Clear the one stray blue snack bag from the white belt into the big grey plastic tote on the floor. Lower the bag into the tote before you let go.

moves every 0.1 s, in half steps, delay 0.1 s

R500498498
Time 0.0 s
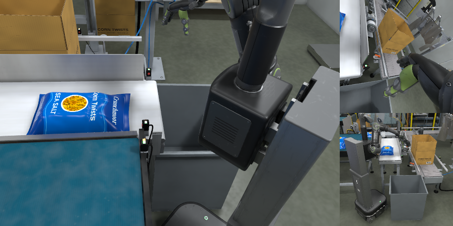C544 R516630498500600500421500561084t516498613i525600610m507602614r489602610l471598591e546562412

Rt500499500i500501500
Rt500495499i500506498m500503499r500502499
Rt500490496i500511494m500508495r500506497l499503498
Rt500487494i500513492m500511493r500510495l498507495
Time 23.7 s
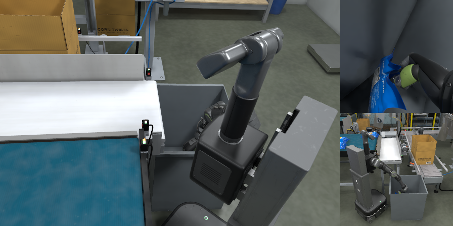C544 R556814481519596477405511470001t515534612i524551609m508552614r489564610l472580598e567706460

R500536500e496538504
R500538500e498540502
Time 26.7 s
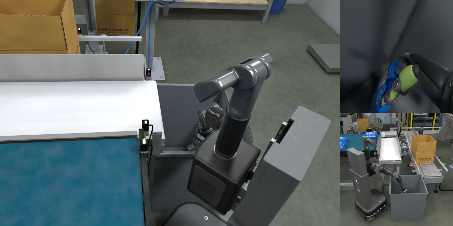C544 R555819479519595476405511469084t516483607i525616600m507617605r489617600l467611580e560707468

R489402473490500495500e474390531
R489398471490498493500t500499500e479392519
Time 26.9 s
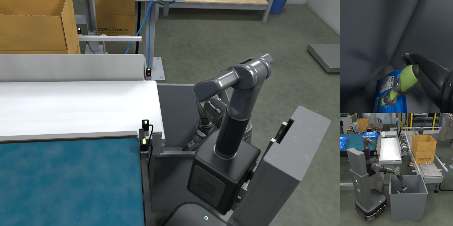C544 R554809477521594473406512469084t516483607i525616600m507617605r489617600l467611580e557695471

R492396470488498493500
R493394472486498493500
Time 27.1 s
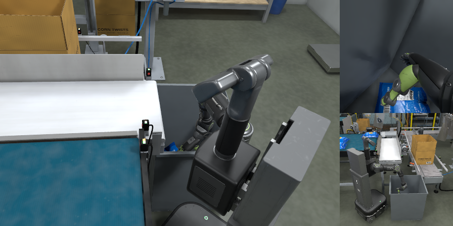C544 R553795472523592469406513468084t516482607i525616600m507617605r489617600l467611580e555683472

R493394474486500493500
R493392474486500491500t500501500
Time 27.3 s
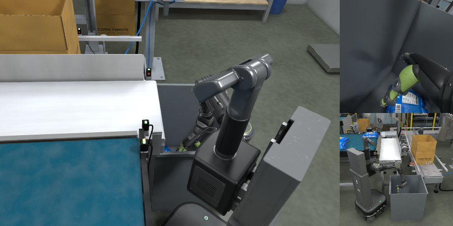C544 R552787470525591466406513467084t516482607i525616600m507617605r489617600l467611580e552673471

R491394474486498491500e474416469
R489392475486498491500e478418463
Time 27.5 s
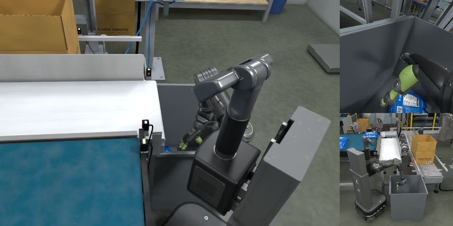C544 R552775467528588463407515466084t516483607i525616600m507617605r489617600l467611580e549664467

R489392475486498491500
R489392473486498493500
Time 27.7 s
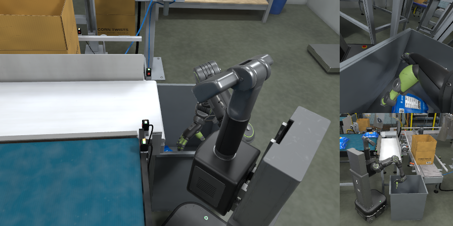C544 R550761464531585458408516465084t516483607i525616600m507617605r489617600l467611580e547655463

R489392471488500493500
R491394472488500493500e487434441
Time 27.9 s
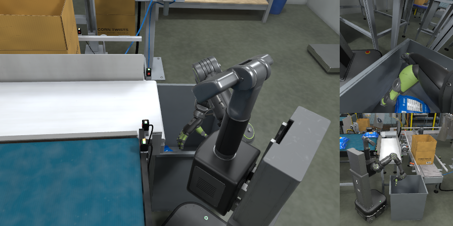C544 R550752462532584456408516465084t516483607i525616600m507617605r489617600l467611580e545647456

R493404474490500493500e493444444
R493416478490498495500e495454446
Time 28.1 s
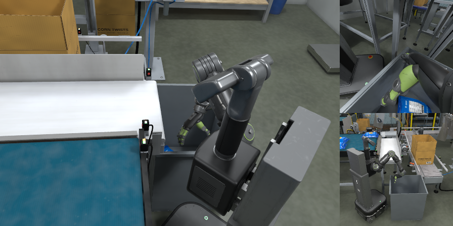C544 R549742459533582453408517464084t516483607i525616600m507617605r489617600l467611580e544641450

R493432482492498496500e496466456
R495450486
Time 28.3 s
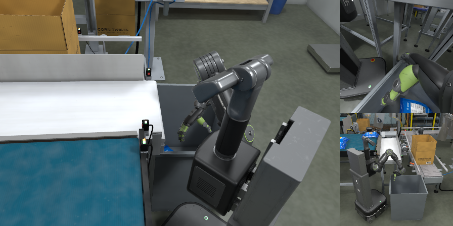C544 R549735456535580452409517463084t516483607i525616600m507617605r489617600l467611580e544637445

R496474492
R498492498
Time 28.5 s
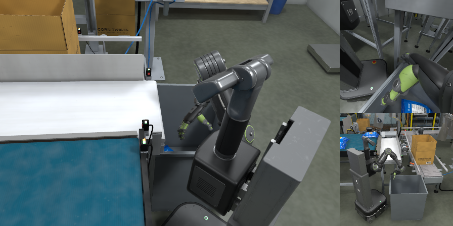C544 R548731456535580451409517463084t516483607i525616600m507617605r489617600l467611580e544635442

hold
hold
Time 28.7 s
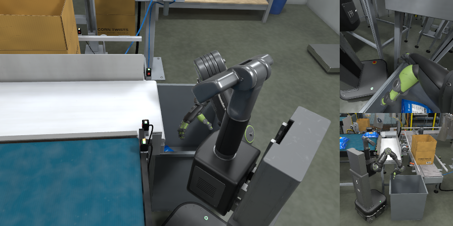C544 R548731456535580451409517463084t516483607i525616600m507617605r489617600l467611580e544635443

hold
hold
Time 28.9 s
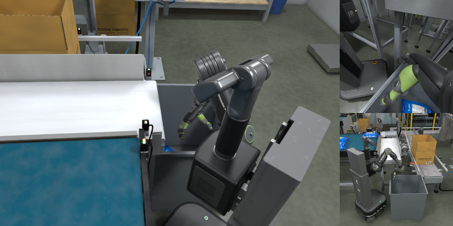C544 R548731456535580451409517463084t516483607i525616600m507617605r489617600l467611580e544635443

hold
hold
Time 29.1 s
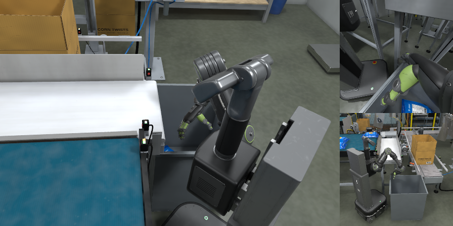C544 R548731456535580451409517463084t516483607i525616600m507617605r489617600l467611580e544635443

hold
hold
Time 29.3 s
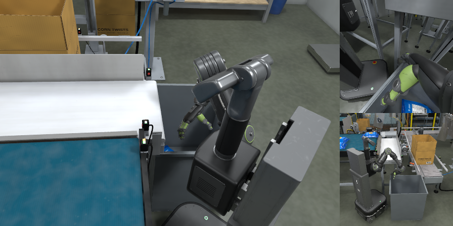C544 R548731456535580451409517463084t516483607i525616600m507617605r489617600l467611580e544635443

hold
hold
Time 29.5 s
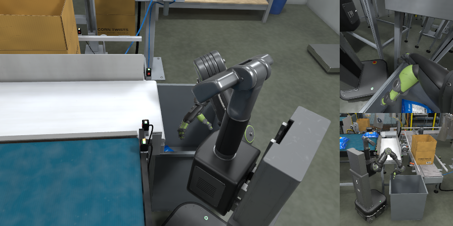C544 R548731456535580451409517463084t516483607i525616600m507617605r489617600l467611580e544635443

done
